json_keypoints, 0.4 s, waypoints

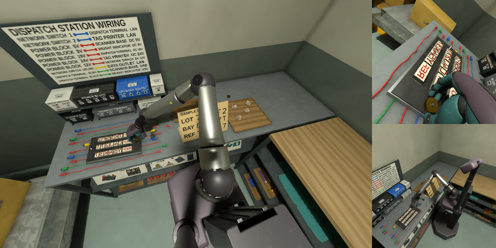R 472 315 42, 0 0 -100, 10 100 0, 30, tips 14 23 125, 24 68 125, 6 67 125, -10 43 56, -22 41 51. Base. Camera 11 131 774, 53 -18 -83, -32 -95 0
{"arm": {"points": [471.8, 315.0, 161.6, 469.1, 290.2, 41.6, 473.9, 339.7, 41.6], "thumb": [14.0, 23.0, 124.6], "index": [24.0, 68.3, 125.5], "middle": [6.2, 67.3, 125.3], "ring": [-10.0, 43.3, 56.1], "little": [-22.0, 41.5, 50.8]}, "base": [0.0, 0.0, 0.000]}

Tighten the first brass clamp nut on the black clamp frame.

{"arm": {"points": [470.6, 314.9, 162.4, 486.9, 291.3, 42.5, 455.1, 338.0, 42.4], "thumb": [15.0, 21.9, 124.5], "index": [23.2, 71.9, 125.5], "middle": [6.2, 74.2, 125.3], "ring": [-10.0, 40.8, 62.0], "little": [-21.6, 39.9, 56.5]}, "base": [-0.1, 0.0, 0.000]}
